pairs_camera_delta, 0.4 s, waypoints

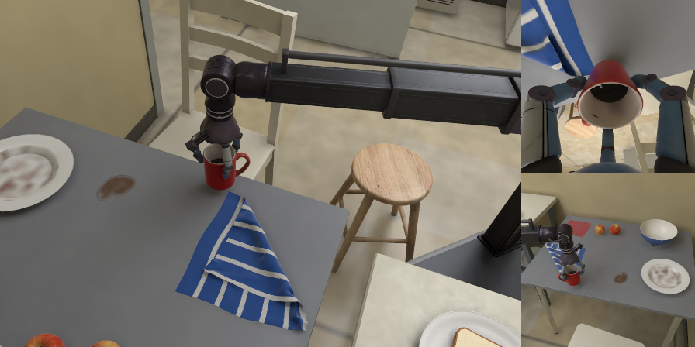R -98 -30 1111, -5 68 73, -35 -70 62, 71, tips 0 -43 146, 40 23 147, -37 21 147. Camera 897, 5 -68 -73

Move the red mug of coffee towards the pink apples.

position x=-5 y=+14 z=-13 rotation rx=+0.8 ry=-11.4 rz=-12.4 grip=-15 thumb thumb_x=+0 thumb_y=+15 thumb_z=-3 index index_x=-26 index_y=-9 index_z=-7 middle middle_x=+26 middle_y=-11 middle_z=-8
